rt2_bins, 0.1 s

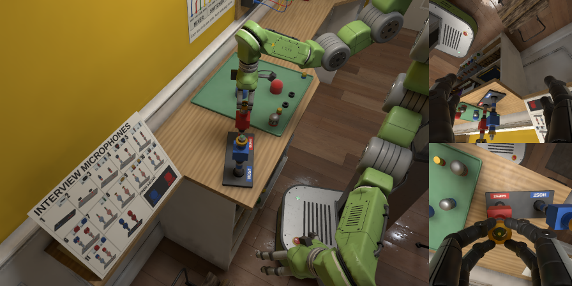R 486 22 225, -1 0 -100, -8 100 0, 11, tips 19 -13 146, 18 13 146, -18 13 146, -18 -16 146. L 305 503 179, 26 -43 -87, 85 52 0, 126, tips 18 74 147, 18 -74 147, -18 -74 147, -18 74 147. Base. Camera 435 830 946, 12 -64 -76, -98 -20 0

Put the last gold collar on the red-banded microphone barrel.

0 128 128 127 128 128 128 255 128 128 128 128 128 128 128 128 128 128 128 128 128 128 128 128 128 128 0 128 128 128 128 128 128 128 128 128 128 128 128 128 128 128
